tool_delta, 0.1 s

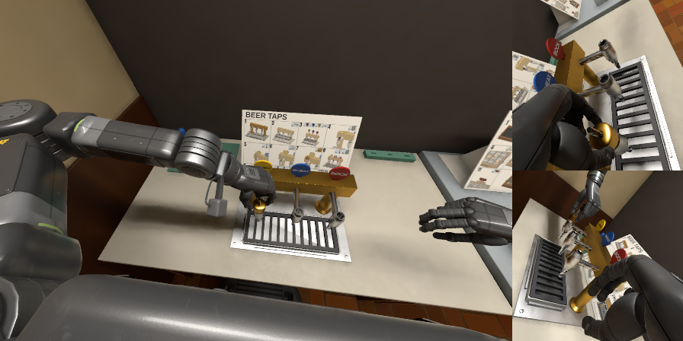R 412 404 129, -36 91 18, -82 -40 41, 26, tips 15 26 124, 24 67 126, 7 68 126, -10 40 66, -21 39 60. L 6 420 206, 2 100 -6, -97 0 -23, 18, tips 16 -25 125, 15 -71 126, 7 -44 68, -10 -42 61, -22 -41 55. Base. Head 7 52. Camera 625, 0 80 60, 100 0 0

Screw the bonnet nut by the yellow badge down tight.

R500500500500500500501t500499500i500499500m500500500r500500500l500500500 L500500500500500500485t493488498i507513498m500500500r500500500l500500500 B500500500 E499500
